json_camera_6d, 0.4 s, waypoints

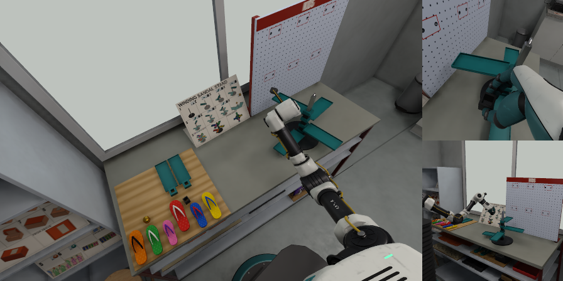R 354 -137 1016, -14 25 96, 83 -50 25, 23, tips 15 26 124, 24 64 125, 6 64 125, -10 43 56, -22 42 51. Base. Camera 1025, -12 -60 -79
{"arm": {"position": [0.354, -0.137, 1.016], "rotation": [-0.539, -0.831, 0.139, 0.831, -0.497, 0.251], "gripper": 0.023, "thumb": [0.015, 0.026, 0.124], "index": [0.024, 0.064, 0.125], "middle": [0.006, 0.064, 0.125], "ring": [-0.010, 0.043, 0.056], "little": [-0.022, 0.042, 0.051]}, "base": [0.000, 0.000, 0.000]}

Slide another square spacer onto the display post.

{"arm": {"position": [0.460, -0.232, 0.947], "rotation": [-0.612, -0.784, 0.101, 0.769, -0.560, 0.307], "gripper": 0.009, "thumb": [0.016, 0.042, 0.120], "index": [0.023, 0.056, 0.123], "middle": [0.006, 0.056, 0.122], "ring": [-0.010, 0.042, 0.056], "little": [-0.022, 0.042, 0.051]}, "base": [0.000, 0.000, 0.000]}
